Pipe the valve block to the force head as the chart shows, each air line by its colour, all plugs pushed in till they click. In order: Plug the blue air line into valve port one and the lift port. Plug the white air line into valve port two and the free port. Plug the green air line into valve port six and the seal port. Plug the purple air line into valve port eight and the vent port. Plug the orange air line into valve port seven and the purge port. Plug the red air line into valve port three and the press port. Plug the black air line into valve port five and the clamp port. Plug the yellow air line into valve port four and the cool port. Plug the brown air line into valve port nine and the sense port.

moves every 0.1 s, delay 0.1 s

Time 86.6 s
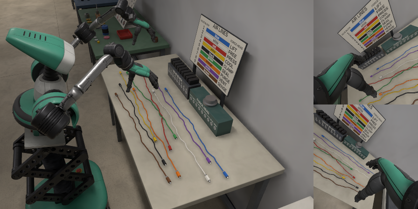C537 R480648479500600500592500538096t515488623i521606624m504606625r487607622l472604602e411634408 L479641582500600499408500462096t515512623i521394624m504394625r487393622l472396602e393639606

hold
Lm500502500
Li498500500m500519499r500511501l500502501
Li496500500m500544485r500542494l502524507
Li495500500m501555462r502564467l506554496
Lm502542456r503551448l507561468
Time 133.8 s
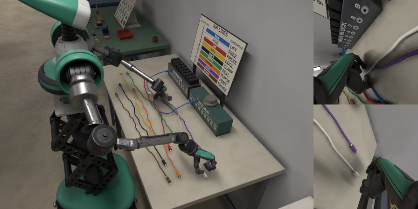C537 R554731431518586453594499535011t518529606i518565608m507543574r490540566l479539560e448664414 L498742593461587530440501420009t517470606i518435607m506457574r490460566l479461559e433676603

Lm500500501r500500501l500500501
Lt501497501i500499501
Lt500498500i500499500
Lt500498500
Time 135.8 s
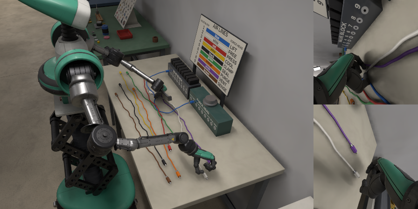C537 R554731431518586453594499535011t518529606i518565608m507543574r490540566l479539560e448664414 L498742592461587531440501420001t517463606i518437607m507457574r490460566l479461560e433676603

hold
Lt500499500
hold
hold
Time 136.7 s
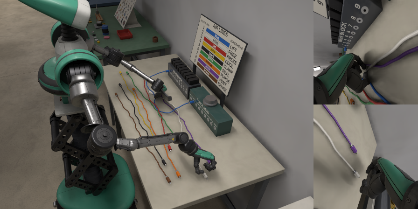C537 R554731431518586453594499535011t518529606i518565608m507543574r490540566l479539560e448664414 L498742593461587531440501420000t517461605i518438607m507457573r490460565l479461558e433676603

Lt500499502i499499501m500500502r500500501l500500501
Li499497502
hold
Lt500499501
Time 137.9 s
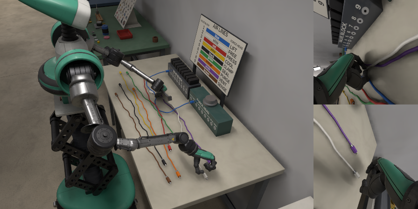C537 R554731431518586453594499535011t518529606i518565608m507543574r490540566l479539560e448664414 L498742592461587531440502420000t517454607i518437608m507457574r490460566l478461559e433676603

Lt501498500i501505500
L502499498
L507496494499501502500t500498500
L514493488i500506499
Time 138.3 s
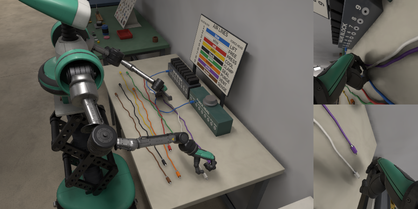C537 R554731431518586453594499535011t518529606i518565608m507543574r490540566l479539560e448664414 L499741592461587530440500420000t517454607i518439609m506457574r490460566l478461559e434676602

L520492484
L522491485500502500500t500499499i500502499
L520488490500506500500t501495497i501505497m500499499
L517486498500511500500t502491494i502508495m501500497r500500497l501500497
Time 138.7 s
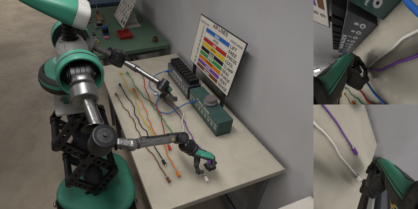C537 R555731431518586453594499535011t518529606i518565608m507543574r490540566l479539560e448664414 L508738586461586532437499423000t517455608i518440609m506457574r490460566l478461559e440672594

L513485506500515500500t502489493i502510494
L509485512500517500500m500500497
L507484513500517499500m500500497r500500497l501500498
L506486511500515500500m500500497l500500498
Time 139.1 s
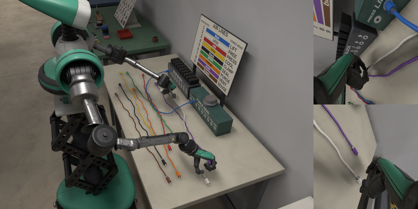C537 R554731431518586453594499535011t518529606i518565608m507543574r490540566l479539560e448664414 L513731590469586540421499439000t517454607i518440609m506457570r490460562l479461556e438670602

L505490508500512500500m500500497r500500497l500500498
L503494505500507500500m500500497r500500497l500500498
L501497503m500500497l500499498
L500499501m500500497r499499497l500499498
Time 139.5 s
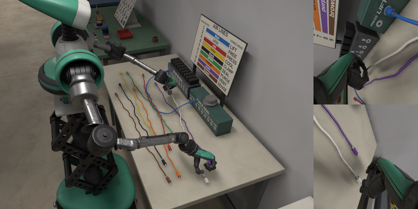C537 R554731431518586453594499535011t518529606i518565608m507543574r490540566l479539560e448664414 L514728593474586543414499449000t517454607i518440609m506457566r491460559l479460553e437669607

Ll500499498
Lm500499498
Lr500499499l500499499
Lm500499499
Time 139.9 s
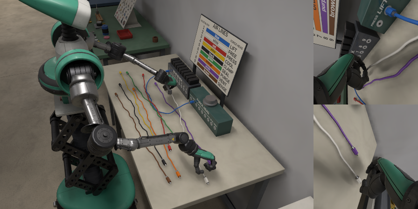C537 R554731431518586453594499535011t518529606i518565608m507543574r490540566l479539560e448664414 L514728593474586543414499449000t517454607i518440609m506456563r490459557l478459551e437669607

L500501501500502500500m500499499r500498499
L501505504500504500500e498498506
L501511507499507499500e496499509
L501515511499509499500
L501518512500510499500
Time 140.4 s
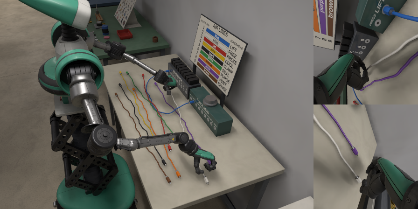C537 R554731431518586453594499535011t518529606i518565608m507543574r490540566l479539560e448663414 L515731595477587544411500455000t517454607i518440609m506455563r490457556l478458551e435668611

L501520510500508499500
L501519507500506500500
L501517505
L500513504
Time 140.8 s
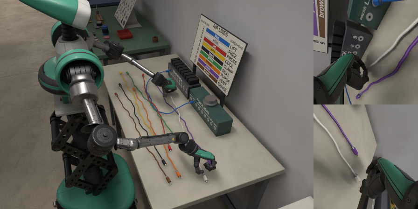C537 R554731431518586453594499535011t518529606i518565608m507543574r490540566l479539560e448664414 L515738598482587547407500464000t517454607i518440609m506455563r490457556l478458551e433670612

hold
Li502510495
Lt502491494i502509495
L500501500
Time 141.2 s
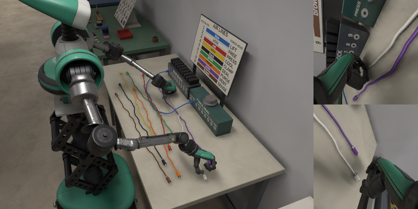C537 R554731431518586453594499535011t518529606i518565608m507543574r490540566l479539560e448664414 L516742599483587547406500465000t517454607i518440609m506455563r490457556l478458551e432671611

Lt501493496i501507496
L500500500t500506502i500498500m500501504r500502502l500500501
Lt498524505i498486503m500500507r500502507l501502506
Lt497531504i497479503m500501510r500502506l501502505
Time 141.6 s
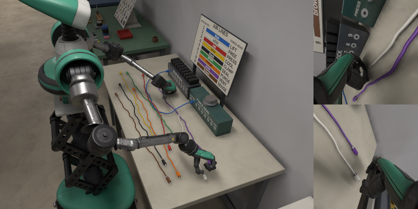C537 R554731431518586453594499535011t518529606i518565608m507543574r490540566l479539560e448664414 L516742599483587547406500465000t517456607i518439609m506456565r490458557l478459552e432671611

Lt496530503i497481503m500501508l500501503
Lt497523500i498486501r500500502l500500502
Lt499516499i499491501r500500502
Lr500500502
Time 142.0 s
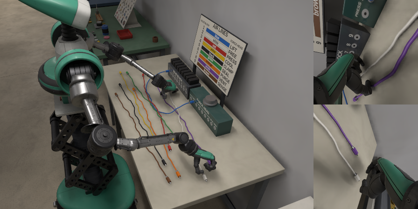C537 R554731431518586453594499535011t518529606i518565608m507543574r490540566l479539560e448664414 L516741599483587547406500465038t513490611i515418611m506457574r490460563l478460557e432671611

Lt503500500r500500502l500500502
L500501501t502493501i500498501r500500502
Lt502492501i500499501
L500501501t502493500i501501500
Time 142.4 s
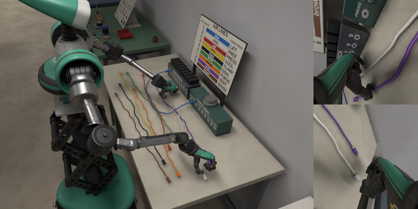C537 R554731431518586453594499535011t518529606i518565608m507543574r490540566l479539560e448664414 L516741599483587547406500465041t514491611i514414612m506457574r490460565l478460559e432671611

L500500501t502496500i501502500
Li501503500
hold
L500500500i500503500
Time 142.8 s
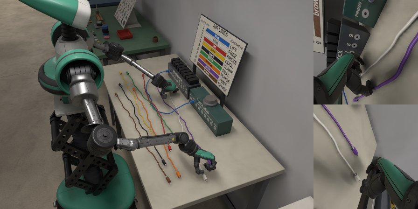C537 R554731431518586453594499535011t518529606i518565608m507543574r490540566l479539560e448664414 L516741599483587547406500465035t515486611i515417612m506457574r490460566l478460559e432671612

L500499500
Li500502500
L500495501t500501501
L499487501t500501500
L497481506t501497495i501504495
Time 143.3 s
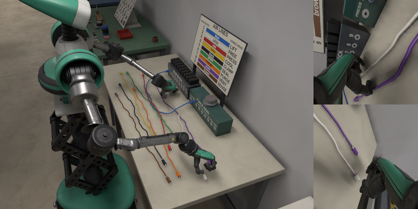C537 R554731431518586453594499535011t518529606i518565608m507543574r490540566l479539560e448664414 L516740599482587547406500465034t515486611i515419612m506457574r490460566l478460559e432670613

L490483520t501491495i501510495
L485489529t501490496i502511496e484491528
L485495528t501489499i501510499
L491498519t500499500i500501500
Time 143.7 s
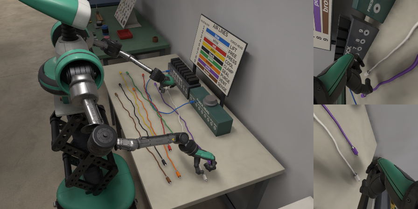C537 R554731431518586453594499535011t518529606i518565608m507543574r490540566l479539560e448664414 L511734608483587547406500465020t517478606i517429607m506457574r490460566l478460559e427667622

L496500509500499500500t500499499i500501499m500500498r500500499l501500499
Lt500504500i501503500m499500500r500500501l501501500
Lt501498500m500500501
Lt500496500i500504501m500500501r500500501
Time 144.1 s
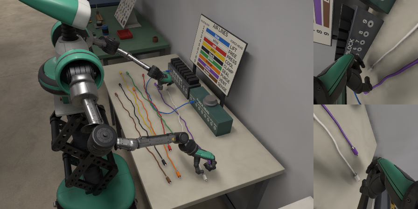C537 R554731431518586453594499535011t518529606i518565608m507543574r490540566l479539560e448664414 L510734611483587547407500464017t517477606i518433607m506457573r490460566l479461559e425667624

hold
Lt500496500
Lt500499500i500502499r500500499
Lt500501500i500500499
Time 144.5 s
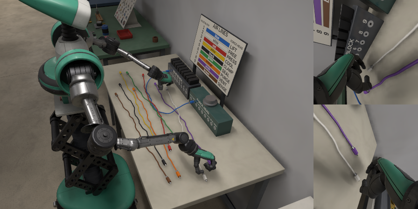C537 R554731431518586453594499535011t518529606i518565608m507543574r490540566l479539560e448664414 L510734611482587547407500464011t517472606i517435608m506457574r490460566l479461559e425667624

R500501500499500500500t500501500i500499500 L501500500501501500500t500501500i500501500
R499503502497502499500t500503499i500497499m500500499r500500499l500500499 L503500500503503501500t500498499i500503499m500500499
R498505504495504498500t500501500i500499500m499500500r500500501l501500500 L506501499507504502500t501497500i500501500m500499500
R498508506492505498500t500503499i500497499m500500499r500500499l500500499 L509502499510506503500t501497499i501502499
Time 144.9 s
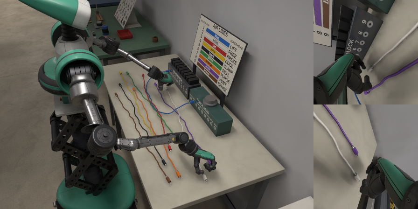C537 R554732432518585451594499534009t518530606i518564607m507543574r490540565l479539559e448666415 L510734611483585550406500467010t517471606i518437607m506457573r490460566l479461559e427667622

R498509506490506498500t500500501i500500501m500500501r500500501l500500501 L510504499511507504500t501499501i500499501m500500501r500500501
R498510506490506497500 L509506499510507503500
R498510506492505497500 L506510499507505502500
R499511504494503498500t500499500 L503513500504503501500
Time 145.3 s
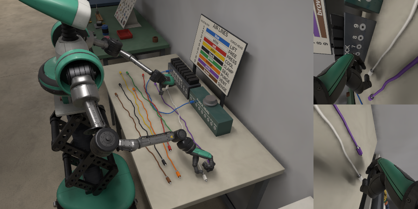C537 R553735433516577439597500526008t518531607i518564608m506543574r490540566l479539560e448674421 L514736611484576563403500476008t518470607i518436608m506457574r490460566l479461559e431668617

R499512503496502499500 L501515500
R499512501498501500500 L500515500
R499510501 L499512500
R500505500 L500506500
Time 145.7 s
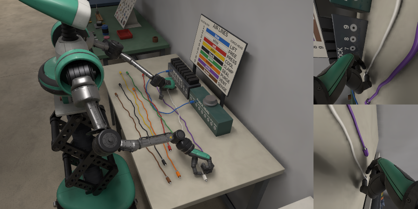C537 R553740434515574435597500523009t518530607i518564608m506543575r490540566l479539560e449678425 L515741611484574565403500477008t517470606i518436608m506457574r490460566l479461559e431670614

hold
L499504500500500500500
hold
Lt501501500
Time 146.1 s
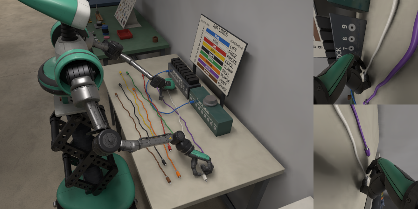C537 R553740434516574435597500523009t517530607i518564608m506543575r490540566l479539560e449678425 L515742611485574565403501477008t517470606i518436607m506457574r490460566l479461559e431670614

Ri500501500
Lt501501501i500499501
hold
Rt500505500i500496500 L499503499t500496501i500504501
R501501500 L499501498
Ri500495500 L499500497t501496500i501505500
Ri500495500 Lt501497500i501505500
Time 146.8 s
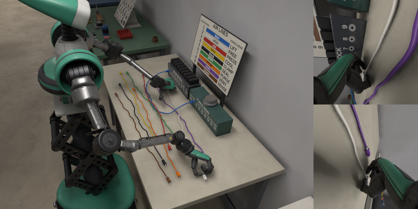C537 R553740434516574435597500523003t517534606i518561608m506543575r490540566l479539560e449678425 L515741611485574565403500477004t517467607i518439608m506457574r490460566l479461559e431670614

R500501499t500501500 Li501505500
Rt500501500i500495500 Li500505500
Rt500502500i500495500 Lt500498500i500505500
Rt500499500i500499500 Lt500501499i500501499r500500499
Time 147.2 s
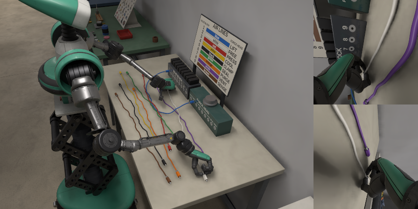C537 R554740434516574435597500523000t517535607i518557608m506543575r490540566l479539560e449678425 L515741611485574565403500477000t518465607i518443608m506457574r490460566l479461559e431670614

Rt501502498i501498498m500500498r500500499l500500499 Lt501498497i501504497m500500498r500500498l500499499
Rt501505496i501495496m500500497r500500497l501500497 Lt501494496i502506496m500500497r500500497l500500497
R499501500t501507496i501493496m500500497 Lt501493496m500500497r500500497
Ri501494497m500500497r500500497l501501497 Lt500492497i501508497m500500497r500500497l501500497
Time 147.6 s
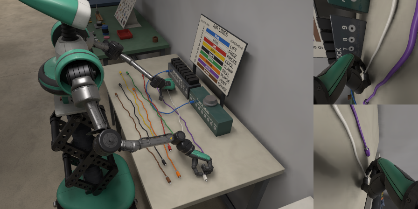C537 R554740434516574435597500523000t518535606i519556607m507543572r490540564l479539558e449678425 L515741611485574565403500477000t518465605i519444607m506457572r490460564l479461557e431670614

R499496501t501508497i501493497m500500497r500500497l501500497 L500498499i500508496m500500497r500500497
R500487503m500500497r500500497 L500489497i501508496m500500497r500500497l501499498
R498478510500499500500t501506498i501495498m500500497r500500497l500500498 L499481501500501500500m500500497r500500497l500500498e500490511
R492477523500497500500t500503498i500497498m500500497r500500497l500500498 L496477510500503500500t501495498i501506497m500500497l500500498
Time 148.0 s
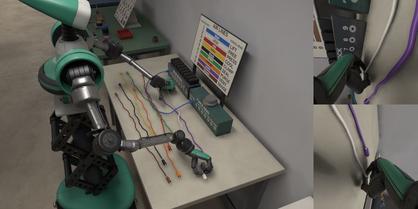C537 R553737435516574435597500523000t518535606i519556608m507543569r490540561l479539555e449676423 L515739610485575565403500477000t517465606i519444608m506457568r490460561l479460554e431668616

R487482536500495500500i501496498m500500497 L491481522499504500500t501496499i500505498m500500497r500499497l500499498
R483488546500493500500t500504498m500500497r500501498l500501498 L486487534499505501500
R481492551501492500500t500505497i501495497 L483492542499507501500t501495498i501505497m500499498
R481494553501491501500t501504498i501496498m500501498r500501498 L482494545499508501500r499499499l500499499
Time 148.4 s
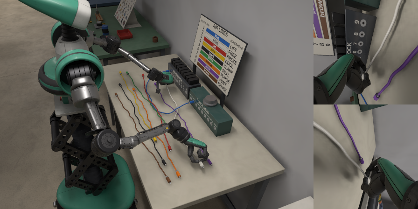C537 R548730451521574437595500531000t517535606i519556608m507543565r490540558l479540553e447677423 L511732620489575565401499484000t518465607i519445609m506457565r491459558l479460552e422663629

R482494552501490501500t501506497i501494497r499501499l500501499 L483495543498509501500r499498499e468484530
R483495553501488501500t501503499i501496499 L485495537498512501500l500499500e469481527
R486495551501485501500r499502500 L487495531499515502500r500499500
R490496548502483501500r500501500 L490496522499516502500
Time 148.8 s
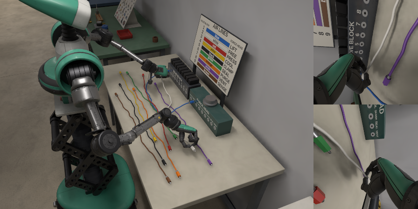C537 R540728473530575442589500546000t518535606i519556608m507544564r490541557l478541551e447681427 L504729637498576565400498500000t518465607i519445608m506456564r490458557l479458552e409656640

R495497542502482501500t500504498i500496498m500500501l500500501e506499503 L493497516499516502500
R498498537502481501500 L495498510499516502500m500500501
R500499532501481501500t500505498i500496497 L497498507499516502500i501505497
R501499529501481501500t501506498i501495497m500500499 L497498504499516502500
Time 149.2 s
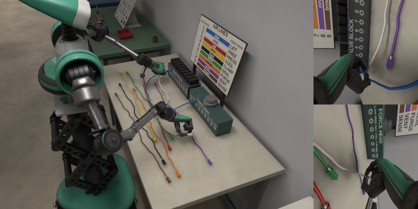C537 R539727491544576453573500568000t517536606i519555608m507544564r490542557l478541552e450681429 L502729643511577563403495523000t518465607i519445608m506456564r490457557l478458552e401652645

R503499527502480501500i501494496m500501499r500501499l500500499 L498498504499516502500
R503499526502480501500t501507497i501493496 L499499502499516502500
R503500526501481501500t501508496i501492495 L499499501500516502500
R503500527501481502500i502492495m500500499 L499499500500516502500
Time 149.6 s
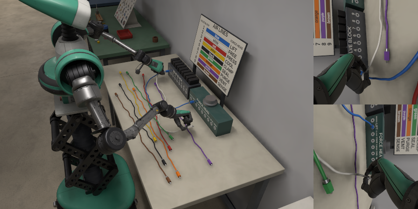C537 R540726501553577465554500584000t517536606i519555608m507545563r490543557l478541551e453679429 L502728644521578559410492542000t518465607i519445608m506456565r490457557l478458552e398649646

R503499527501481502500l501501500 L500499499500516502500
R503499526501481502500 L500499499500516502500
R502499526501480502500 L499499499500516502500
R503499527502480501500 L499500499500516502500
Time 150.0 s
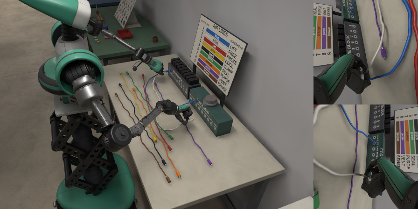C537 R541726515559579483526501596000t517537606i520555608m507545562r490543556l478542551e461675431 L502728644534578552424489565000t518465607i519445608m506456565r490457557l478458552e398642648

R503499525502482501500 L500500498500515502500e518472498
R502499520501486501500 L501500500500512502500e517476497
R501499515500489501500 L501499501501509502500e509489498
R500500514500490502500 L501500500501508502500m500500499
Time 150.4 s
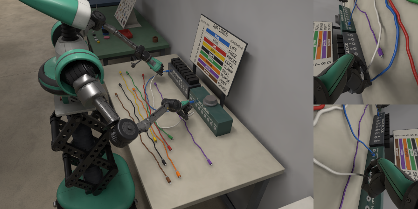C537 R542726525561579498503500600000t517537606i520555608m507545562r490543556l478542551e466673434 L503728643541579545439487578000t518465607i519445608m506456565r490457557l479458552e404634647

R501499517501488502500 L501500498500509502500
R502501521500485502500 L501502499500512502500
R505503523500483503500 L504503500500514502500
R507506523500482504500 L507506501499514503500m500500501
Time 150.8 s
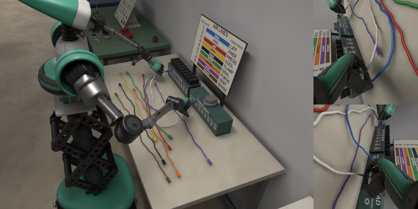C537 R543726533559581509484501599000t517537606i520555608m507545562r490543556l478542551e472671440 L504728642545580539452485586000t518465607i519445608m506456564r490457557l478458552e401642647

R508508519500485505500e515499526 L509509500499511504500
R507508513499489504500 L509509500499508504500
R505505508499494503500 L506506500
R501503503500497502500t501507497i500493496 L502502500500502501500
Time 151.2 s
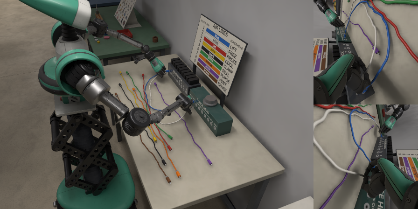C537 R546730540551584518466501594000t517537605i520555608m507545562r490543556l478542551e477671450 L507732643546583531465485592000t518465607i519445608m506456565r490457557l478458552e406648644

Rt501504498i500495497r500500499 L500500500
Rt501503499i500496498m500500501
Rr500499500l500499500
Rm500500502r500499501l500499501
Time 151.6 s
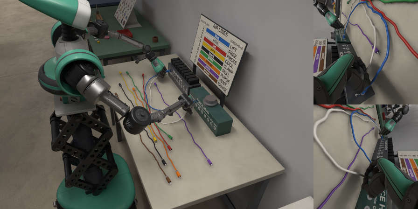C537 R546730541550584519464500593000t517537606i519555608m507545563r490543556l478542551e477671450 L507732642546583531466484593000t518465607i519445608m506456565r490457557l478458552e407648644

hold
hold
R502501502500503500500 L505498501500501499500
R505503503500505500500 L510498502500502498500
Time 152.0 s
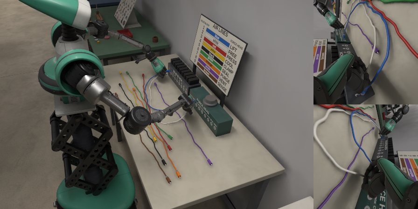C537 R546730541550585518466500594000t517537606i519555608m507545564r490542557l478541552e477671451 L508732643546583531466484593000t518465607i519445608m506456565r490457557l478458552e407648644

R508505504499507501500 L513498503500503498500
R509505504499507501500 L512498505501502499500
R509504504500506501500 L510499504501501499500
R508503503500504500500 L509499503
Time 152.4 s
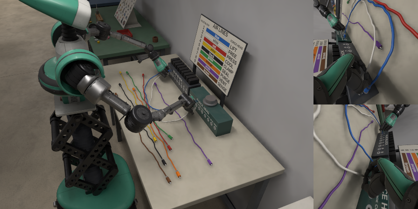C537 R550733543550586513475500597000t517537606i519555608m507545564r490542557l478541552e478672454 L513732644549582530469484594000t518465607i519445608m506456565r490457557l478458552e411650641

R508501503500503500500 L508499503
R507499503 L507498504
R506497502
R505495501 Li501506497m500500499
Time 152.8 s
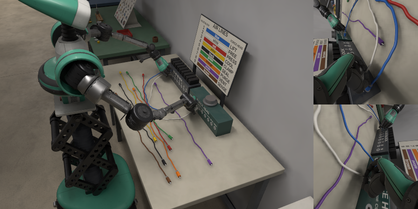C537 R553733544550586512477500597000t517537606i519555608m507545564r490542557l478541552e479672457 L515732645549582530469485594000t519465606i519444608m506456565r490457557l478458552e413651640

R505494501 Lt500493497i501507497r500500499
R504495501t501505498i501495497 Li501508496m500499498l500500499
R503497500m500500499 Lt500492496
Rt501506497i501494496r500501499l500501499 Lt500491495i502509495r500499499
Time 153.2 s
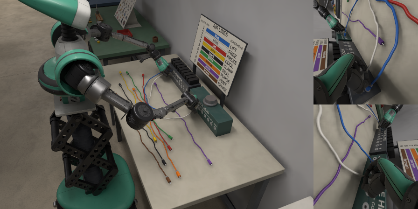C537 R554731544551585512477500597000t518537606i519555608m507545564r490542557l478541552e480671458 L515732645549582530469485594000t519465606i519444608m506455563r490458556l478458551e413651640

Rt501507497i501493496 Li502509495
Rt501508496m500500499
Ri502492495
hold
